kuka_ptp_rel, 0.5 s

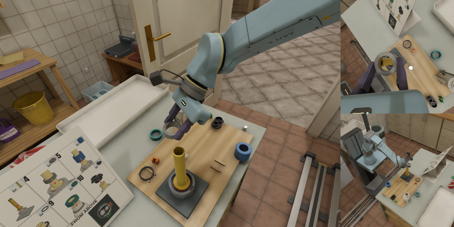R joints 17 30 18 98 29 50 73, 630 71 280, 31 58 -76, 89 -46 1, 47. Torso joints 556. Camera 411 306 603, 50 -54 -68, -79 -61 -9

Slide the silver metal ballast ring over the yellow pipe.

PTP_REL {A1 1.22, A2 0.66, A3 3.08, A4 4.49, A5 1.76, A6 -0.62, A7 -7.37}
GRIP(36.9)
